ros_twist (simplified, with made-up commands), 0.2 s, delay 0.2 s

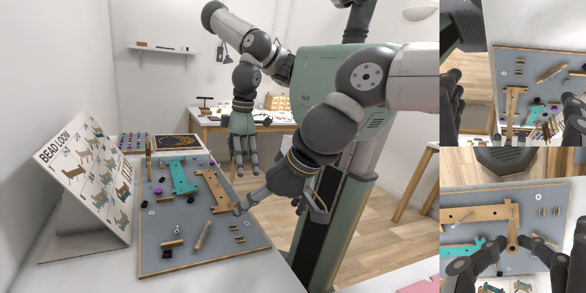R 408 -18 195, 1 0 -100, 12 99 0, 11, tips 0 -16 144, 23 88 141, 0 13 146, -23 87 141. L 429 175 169, -5 -41 -91, 99 -12 0, 126, tips 0 76 145, 23 -74 147, 0 -74 147, -23 -74 147. Camera 720 466 456, -43 -82 -37, -90 43 9

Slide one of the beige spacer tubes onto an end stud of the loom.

right_twist: {linear: {x: -0.001, y: 0.004, z: -0.017}, angular: {x: 0.00, y: 0.00, z: 0.00}}
right_gripper: {position: 0.000}
right_thumb: {thumb_x: 0.000, thumb_y: 0.000, thumb_z: 0.000}
right_index: {index_x: 0.000, index_y: 0.000, index_z: 0.000}
right_middle: {middle_x: 0.000, middle_y: 0.000, middle_z: 0.000}
right_ring: {ring_x: 0.000, ring_y: 0.000, ring_z: 0.000}
left_twist: {linear: {x: 0.000, y: 0.000, z: 0.000}, angular: {x: 0.00, y: 0.00, z: 0.00}}
left_gripper: {position: 0.126}
left_thumb: {thumb_x: 0.000, thumb_y: 0.000, thumb_z: 0.000}
left_index: {index_x: 0.000, index_y: 0.000, index_z: 0.000}
left_middle: {middle_x: 0.000, middle_y: 0.000, middle_z: 0.000}
left_ring: {ring_x: 0.000, ring_y: 0.000, ring_z: 0.000}
